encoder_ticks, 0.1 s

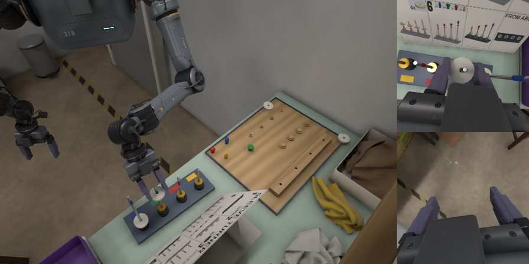R joints 56 72 -93 134 -62 -45 152, 303 -301 832, 25 -5 -97, -18 -98 0, 94. L joints 35 15 -45 92 -3 -91 67, 621 115 927, 57 24 -79, 39 -92 0, 45. Torso joints 433. Base. Camera 996 168 1632, -62 14 -77, 25 97 -2
2687,2864,990,3569,1345,1539,3773,94,2445,2218,1532,3098,2018,1013,2809,45,433,0,0,2048

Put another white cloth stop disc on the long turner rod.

2687,2865,990,3569,1345,1540,3772,94,2438,2228,1487,3050,2038,1074,2835,35,433,0,0,2048
